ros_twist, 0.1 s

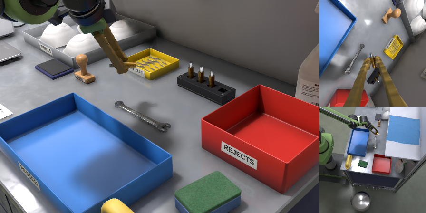R 665 186 122, 47 19 -86, 54 71 45, 13. Camera 225 -467 482, 55 65 -52, 74 -67 -6

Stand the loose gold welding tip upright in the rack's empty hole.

twist: {linear: {x: 0.049, y: -0.050, z: 0.006}, angular: {x: 0.33, y: -0.11, z: -0.49}}
gripper: {position: 0.000}
